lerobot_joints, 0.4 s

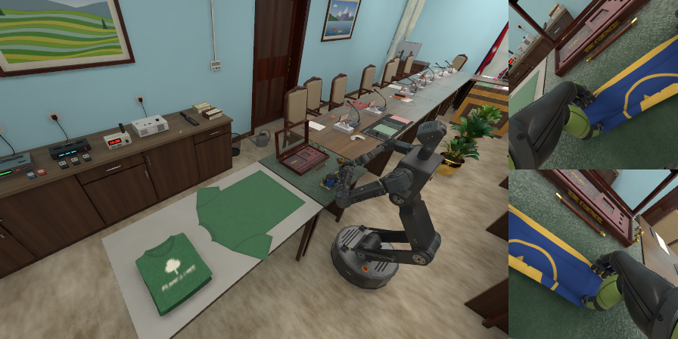R joints 67 37 -96 114 -152 76 -93, 454 -102 15, -2 -1 -100, 100 1 -2, 57, tips 15 14 124, 21 87 125, 4 83 125, -13 80 122, -28 82 110. L joints 45 41 -71 117 21 -81 71, 448 133 15, -1 0 -100, -100 -1 1, 48, tips 16 -21 124, 21 -85 125, 4 -84 125, -12 -81 121, -28 -82 109. Torso joints 379. Base. Camera -81 1468 1147, 58 -53 -62, -66 -75 4
{"right_j1.pos": 67.0, "right_j2.pos": 37.4, "right_j3.pos": -95.7, "right_j4.pos": 113.9, "right_j5.pos": -151.7, "right_j6.pos": 75.9, "right_j7.pos": -92.8, "right_grip.pos": 59, "right_thumb_x.pos": 15.0, "right_thumb_y.pos": 13.7, "right_thumb_z.pos": 124.4, "right_index_x.pos": 21.2, "right_index_y.pos": 87.0, "right_index_z.pos": 125.2, "right_middle_x.pos": 4.0, "right_middle_y.pos": 83.3, "right_middle_z.pos": 125.2, "right_ring_x.pos": -12.6, "right_ring_y.pos": 80.2, "right_ring_z.pos": 121.6, "right_little_x.pos": -27.7, "right_little_y.pos": 81.8, "right_little_z.pos": 109.5, "left_j1.pos": 45.3, "left_j2.pos": 41.4, "left_j3.pos": -70.6, "left_j4.pos": 117.0, "left_j5.pos": 21.4, "left_j6.pos": -80.6, "left_j7.pos": 71.2, "left_grip.pos": 50, "left_thumb_x.pos": 15.5, "left_thumb_y.pos": -20.9, "left_thumb_z.pos": 123.8, "left_index_x.pos": 21.0, "left_index_y.pos": -84.7, "left_index_z.pos": 125.4, "left_middle_x.pos": 3.8, "left_middle_y.pos": -83.6, "left_middle_z.pos": 124.9, "left_ring_x.pos": -12.3, "left_ring_y.pos": -80.6, "left_ring_z.pos": 121.4, "left_little_x.pos": -27.8, "left_little_y.pos": -82.3, "left_little_z.pos": 109.3, "t1.pos": 379.1, "forward.pos": 0.0, "left.pos": 0.0, "turn_left.pos": 0.0}

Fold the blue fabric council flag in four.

{"right_j1.pos": 66.7, "right_j2.pos": 37.7, "right_j3.pos": -95.9, "right_j4.pos": 114.7, "right_j5.pos": -151.8, "right_j6.pos": 76.3, "right_j7.pos": -92.5, "right_grip.pos": 71, "right_thumb_x.pos": 15.0, "right_thumb_y.pos": 5.2, "right_thumb_z.pos": 124.3, "right_index_x.pos": 21.3, "right_index_y.pos": 88.0, "right_index_z.pos": 125.2, "right_middle_x.pos": 4.1, "right_middle_y.pos": 88.4, "right_middle_z.pos": 125.0, "right_ring_x.pos": -12.6, "right_ring_y.pos": 89.1, "right_ring_z.pos": 121.6, "right_little_x.pos": -26.9, "right_little_y.pos": 88.4, "right_little_z.pos": 109.6, "left_j1.pos": 44.8, "left_j2.pos": 41.7, "left_j3.pos": -70.7, "left_j4.pos": 117.9, "left_j5.pos": 21.6, "left_j6.pos": -81.1, "left_j7.pos": 71.4, "left_grip.pos": 70, "left_thumb_x.pos": 15.3, "left_thumb_y.pos": -5.8, "left_thumb_z.pos": 123.8, "left_index_x.pos": 21.0, "left_index_y.pos": -87.7, "left_index_z.pos": 125.3, "left_middle_x.pos": 3.8, "left_middle_y.pos": -87.5, "left_middle_z.pos": 124.9, "left_ring_x.pos": -12.3, "left_ring_y.pos": -88.5, "left_ring_z.pos": 121.4, "left_little_x.pos": -27.0, "left_little_y.pos": -89.7, "left_little_z.pos": 109.3, "t1.pos": 379.0, "forward.pos": 0.0, "left.pos": 0.0, "turn_left.pos": 0.0}
